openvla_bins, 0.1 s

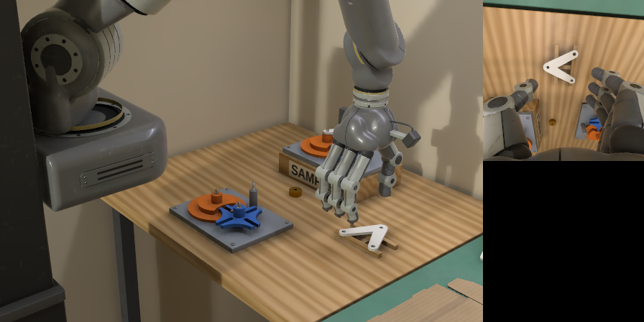R 220 62 1302, 0 92 40, -77 25 -58, 97, tips 0 -61 176, 30 59 178, 0 59 178, -30 59 178. Base. Camera 674, -1 -91 -41

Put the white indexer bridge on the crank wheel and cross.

132 133 129 128 127 128 163 128 128 128 128 128 128 128 128 128 128 128 128 128 128 128
